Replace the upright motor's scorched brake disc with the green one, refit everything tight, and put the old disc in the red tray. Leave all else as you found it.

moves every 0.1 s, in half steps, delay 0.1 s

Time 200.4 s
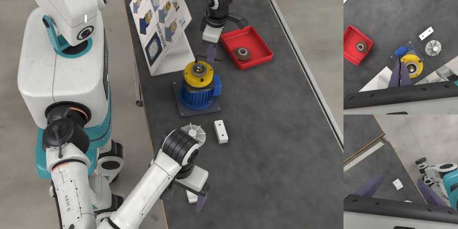C557 R505750350500600500412500548116e458712299 L535758478500600500470500404004e488702536

L501486506500482500500
L503492514500462500500
L502496530500432500500
L497498542500406500500
L489500544500394500500e473490531
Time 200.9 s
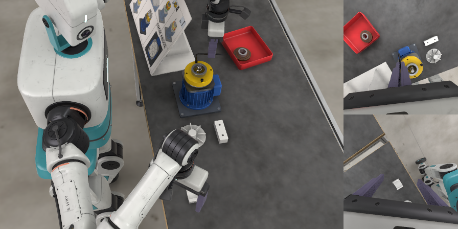C557 R505750350500600500412500548116e458712299 L535756483500600500511500401004e485701540

L479500542500388500500
L469500536500386500500
L462500531500386500500
L457500522500386500500e466492531
L454500510498386501500e468488525
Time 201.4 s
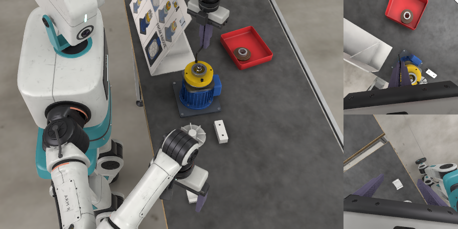C557 R505750350500600500412500548116e458712299 L527756493501600500592499462004e476699549

L453500499498386501500e475488517
L453500490499386503500e481488512
L456502480499386503500e488484504
L460502471500384500500
L469500462500384500500
